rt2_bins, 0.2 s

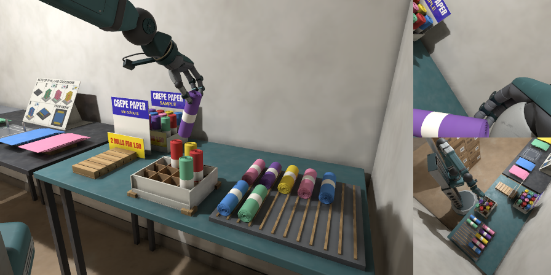R 275 -516 306, -10 -37 -93, 64 -74 23, 33, tips 16 22 124, 21 70 125, 4 71 125. Base. Camera -407 -233 432, 85 -41 -32, -43 -90 0

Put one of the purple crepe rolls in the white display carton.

0 143 134 132 123 143 148 206 128 128 128 128 128 128 128 128 128 128 128 128
